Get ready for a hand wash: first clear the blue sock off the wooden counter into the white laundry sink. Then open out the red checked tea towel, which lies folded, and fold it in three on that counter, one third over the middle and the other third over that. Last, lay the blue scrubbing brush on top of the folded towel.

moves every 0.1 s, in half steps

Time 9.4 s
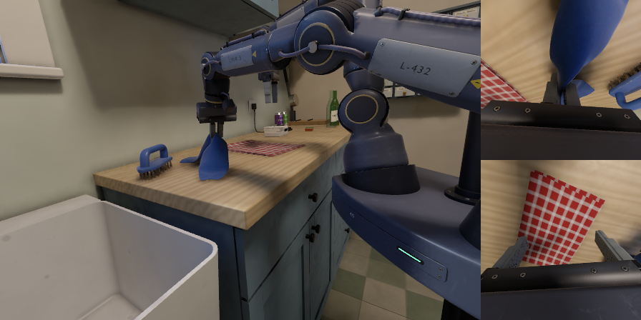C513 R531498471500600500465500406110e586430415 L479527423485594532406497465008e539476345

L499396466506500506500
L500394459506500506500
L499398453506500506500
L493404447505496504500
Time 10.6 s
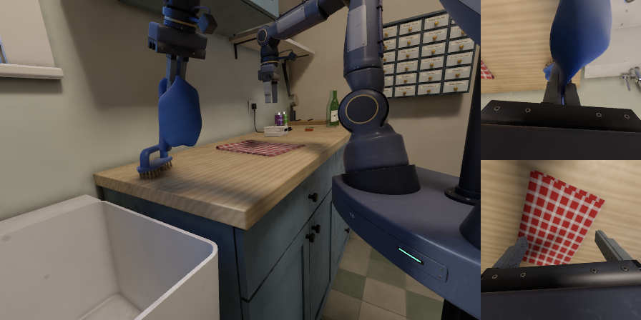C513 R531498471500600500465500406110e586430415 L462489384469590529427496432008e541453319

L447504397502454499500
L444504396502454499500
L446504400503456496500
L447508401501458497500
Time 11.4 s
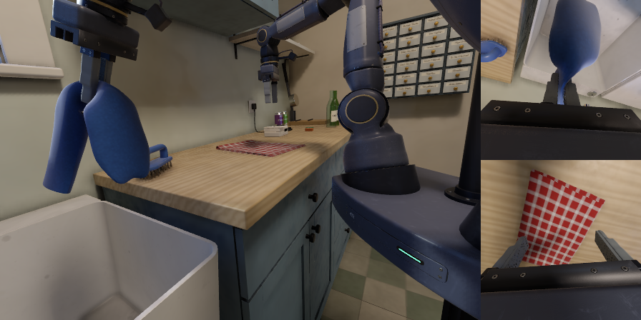C513 R531498471500600500465500406110e586430415 L438495342460591509478500402008e533459310

L466584443500492500500
L470594450
L473600451
L476604456
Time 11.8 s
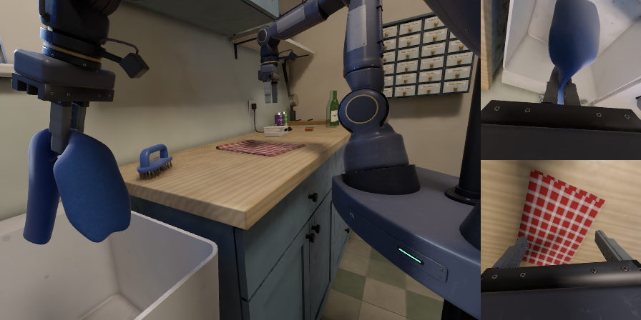C513 R531498471500600500465500406110e586430415 L431514332460592508481500402008e529463304

L479604463
L486604476
L492604486
L498606492
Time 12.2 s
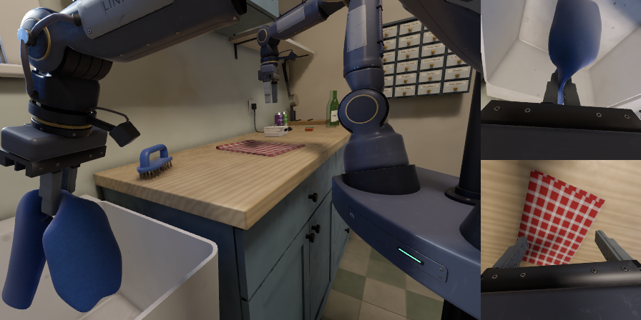C513 R531498471500600500465500406110e586430415 L427536326461592508481500402008e524469301

L501604497
L503604498
L503606498
L503604498
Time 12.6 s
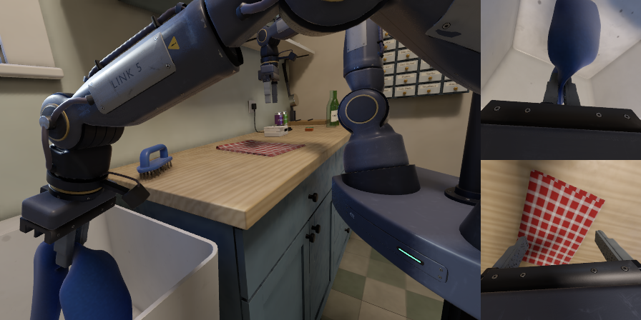C513 R531498471500600500465500406110e586430415 L427557326460591508481500402008e521477301

L503608498
L501606497
L502608499
L502606499
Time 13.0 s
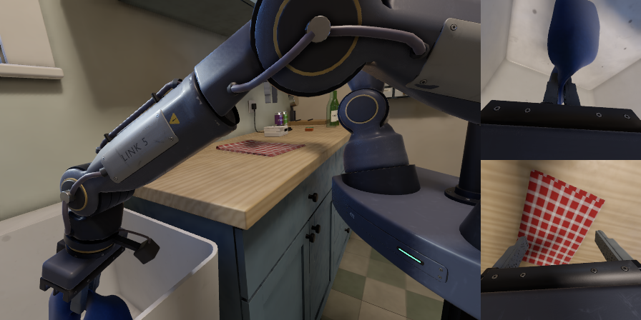C513 R531498471500600500465500406110e586430415 L427577326461592508481500402008e516489303

L503604498
L502594499
L501582497
L501558497
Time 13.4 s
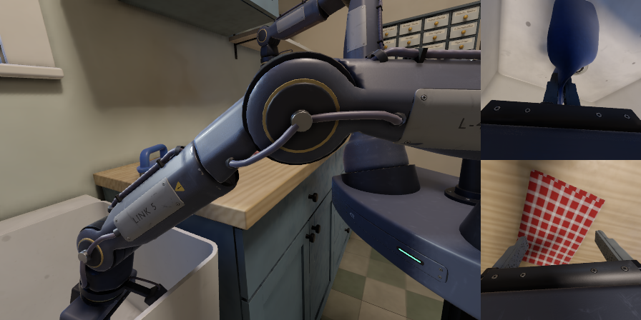C513 R531498471500600500465500406110e586430415 L427599326461592508481500402008e514504304

L502536499
L502518499
hold
L503500498500498500500
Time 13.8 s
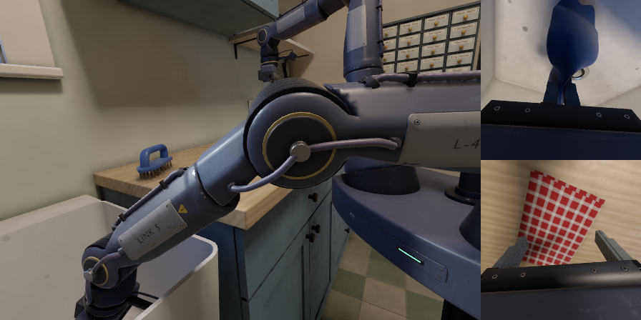C513 R531498471500600500465500406110e586430415 L427604326460591508481500402008e513508304

hold
L502500499
hold
hold
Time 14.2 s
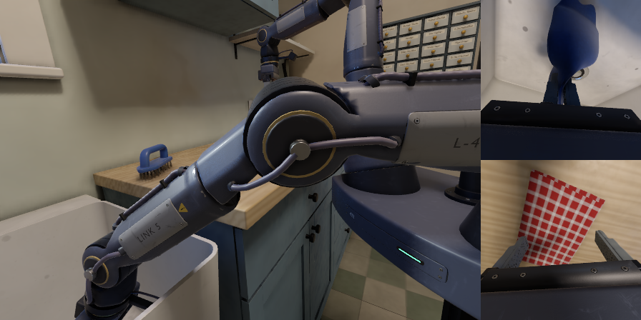C513 R531498471500600500465500406110e586430415 L427604326460591508481500402008e513508304

hold
L502500499500500500540
L501500497500500500540
L501500497500500500540
L501502497498500501540
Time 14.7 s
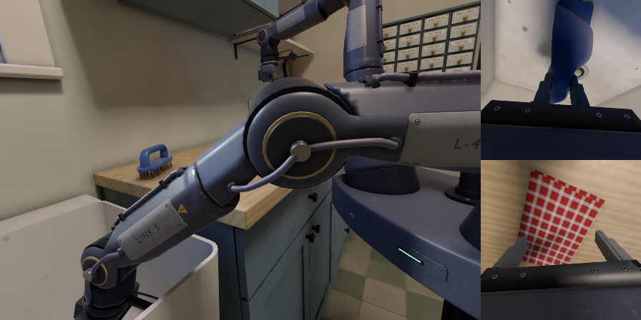C513 R531498471500600500465500406110e586430415 L427604326460592508481500402034e513508304

L502500499498502501533
L502498499
L501488497
L503474496
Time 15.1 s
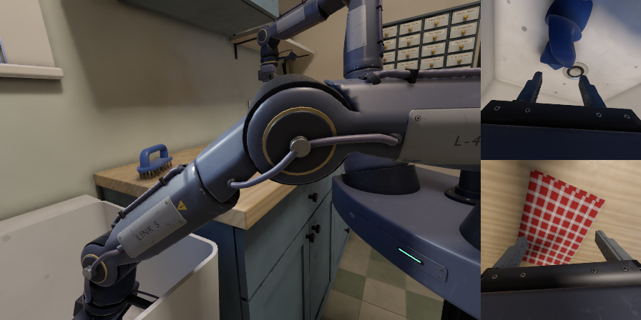C513 R531498471500600500465500406110e586430415 L427603326460591507480499402059e513507304

L503448498
L503426498
L503404498
L506394499
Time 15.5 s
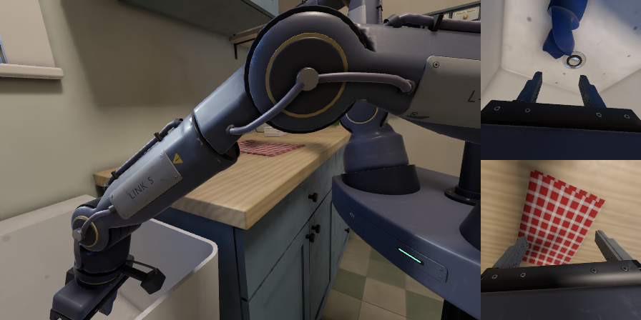C513 R531498471500600500465500406110e586430415 L427586325460591507480499402059e515495303

L505384497
R502502499 L505384497
R498510501 L505384497
R494522506 L505388497
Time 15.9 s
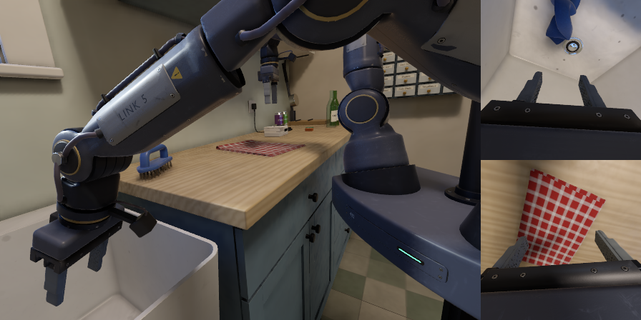C513 R531500471500600500465500406110e585430416 L428562325460591507480499402059e520479301

R489538513 L503386498
R483554519 L505386497
R476570523500502500500 L510388501500502500500
R472584527 L517392502501504502481
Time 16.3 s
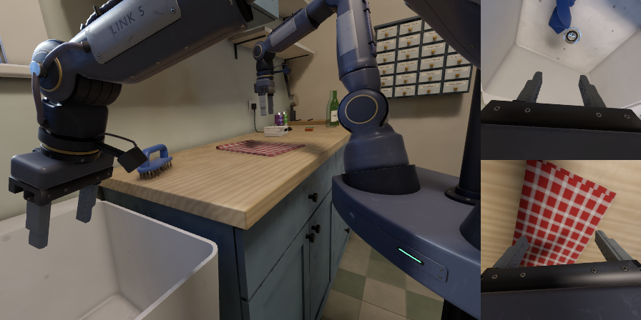C513 R526512476500600499464499407110e579431420 L429538325460591508479499402059e525468300

R469588531 L534408508501510502500
R469586531501502502500 L552422515502516503500
R474582526 L573434523503522505500
R479578521 L587444529503528505500
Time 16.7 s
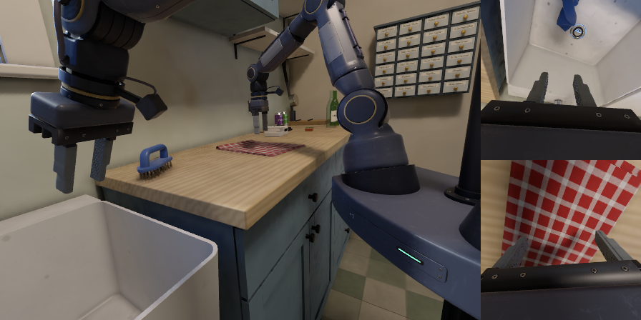C513 R520529482500600499463499407110e566436428 L441522329458590514467500406041e535454296

R486568512 L597452535503532505500
R492560507 L599456534504532507500
R497548504 L593460530504528507500
R501538502 L576466526503524505500
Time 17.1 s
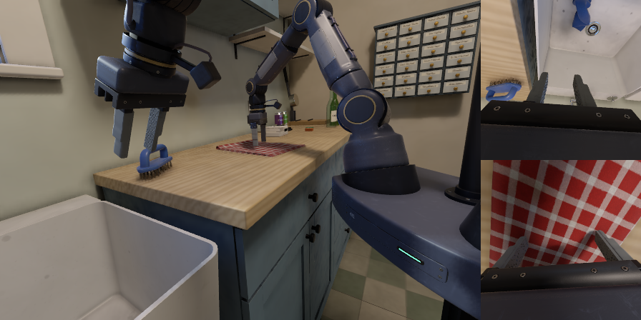C513 R518540484500600499463499407110e559439432 L458514335458587524450499413040e550442288

R502528499 L557476521503518501500
R501516497 L536486512503512501500
R503508496 L521494504
L509498500500502500500
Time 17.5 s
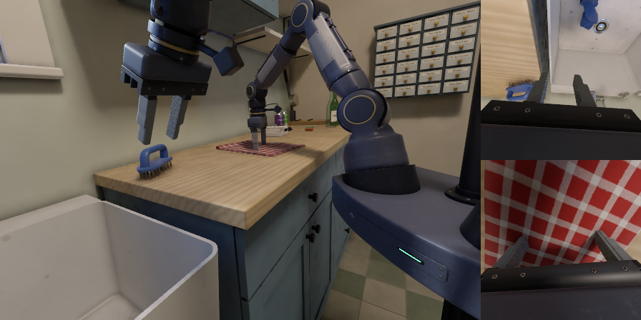C513 R518544484500600500463500407110e558440434 L466510338459586529442500419040e556438284

hold
hold
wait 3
R502504499
R500504491500506500500
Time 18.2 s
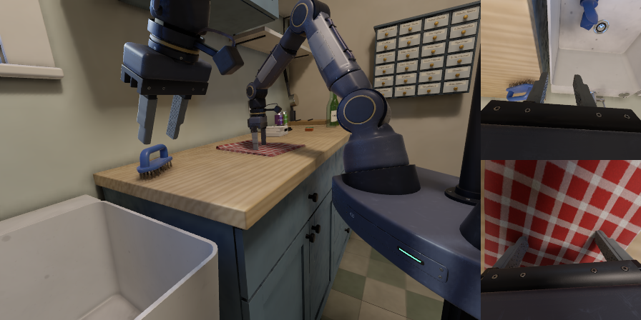C513 R518544484500600500463500407110e558440434 L466510338459587529442500419040e556438285

R493506479500514500500
R489506467500520500500
R485504460500524500500
R483504457500526500500
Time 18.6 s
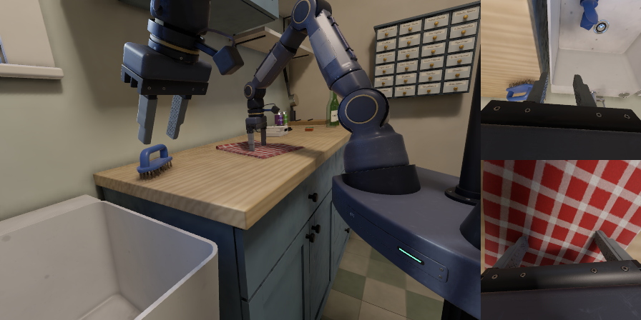C513 R516544479500600500452500412110e558439432 L466510338459587529442500419040e556438285

R483506454500528500500
R482506451498532501500
R480506447498534501500
R479506446499534498500 L502502499
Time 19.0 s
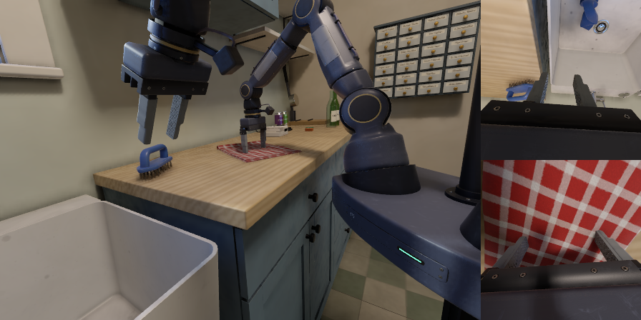C513 R511544469500600500432500427110e559438429 L466510338459587529442500419040e556438285

R478506444499536498500
R478506444498536501500
R479506443498536501500
R478506441500538500500
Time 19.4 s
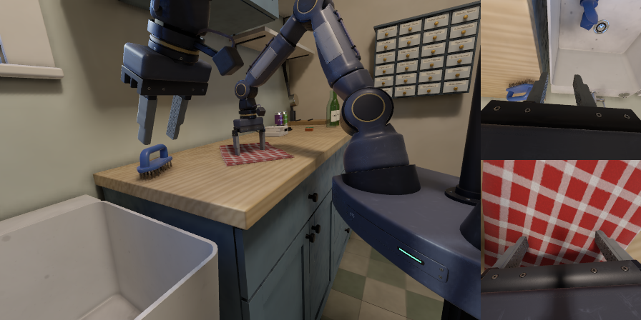C513 R507544460500600500418500443110e559437427 L466510338459587529442500419040e556439285

R477506442500538500500
R478504444498536501500
R478504441498536501500
R479506443497536499500
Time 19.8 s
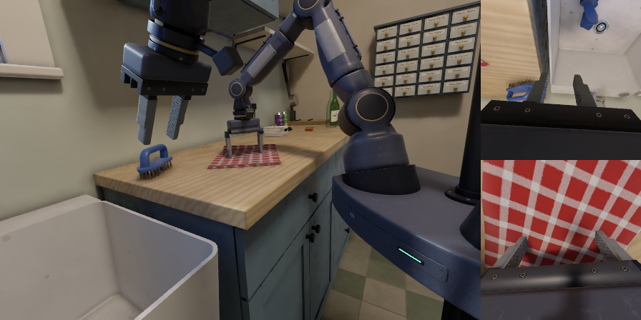C513 R501544447500600500405500469110e558436425 L466510338459587529442500419040e556439285

R479506446498536501500
R480504447500534500500
R481506449500532500500
R483506452498530501500
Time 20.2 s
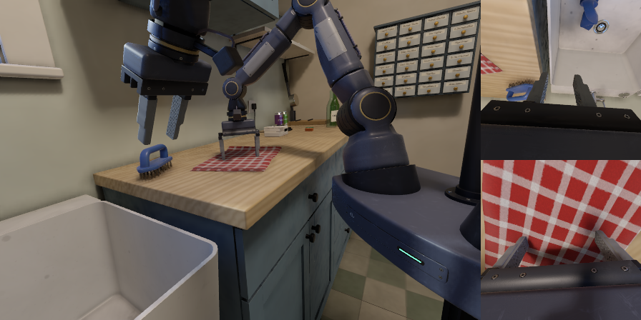C513 R496544438500600500400500492110e555436423 L466510338459587529442500419040e556439285

R483504454498530501500
R484506456498528501500
R485506460498524501500
R491506471498518501500
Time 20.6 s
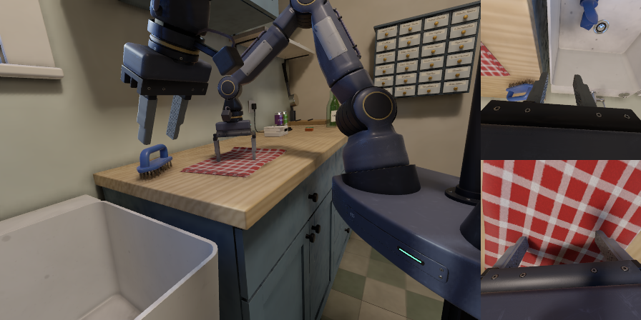C513 R493544430500600500401500510110e553436421 L466510338459587529442500419040e556439285

hold
R501506493
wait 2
R503506496500500500500
R503504496
